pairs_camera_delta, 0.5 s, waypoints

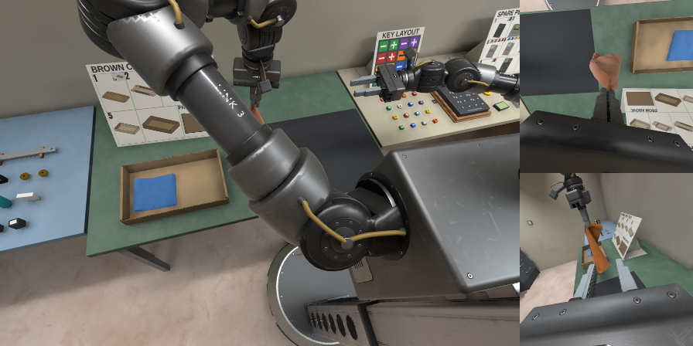R 295 -261 746, -99 13 8, -7 -88 48, 35. L -12 -197 673, -5 45 89, -100 -6 -3, 2. Base. Camera 1606, 4 -48 -88

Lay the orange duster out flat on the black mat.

R: position x=+0 y=+0 z=+0 rotation rx=+0.0 ry=+0.1 rz=+0.1 | L: position x=+70 y=-38 z=+1 rotation rx=-1.9 ry=+16.3 rz=+31.9 grip=-2 | base forward=+0 left=+0 turn_left=+0.0
